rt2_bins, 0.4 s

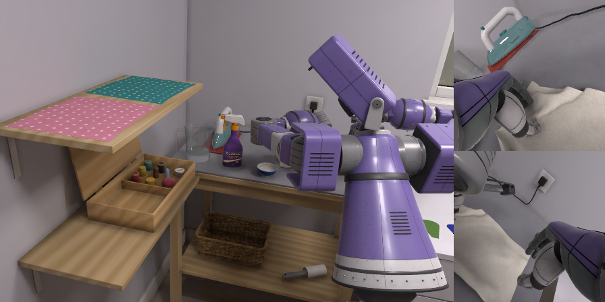R 492 -157 112, 5 0 -100, 99 -10 5, 41, tips 15 19 125, 21 74 125, 4 75 126, -12 75 122. L 582 67 17, 0 0 -100, -62 -79 0, 37, tips 15 -21 125, 21 -73 125, 4 -73 125, -13 -74 121. Base. Camera -860 556 676, 91 -12 -40, -11 -99 6

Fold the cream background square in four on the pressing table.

0 128 128 128 128 128 128 147 128 128 128 128 128 128 128 128 128 128 128 128 128 128 127 128 128 128 193 128 124 128 128 131 128 128 133 128 128 132 128 128 128 128
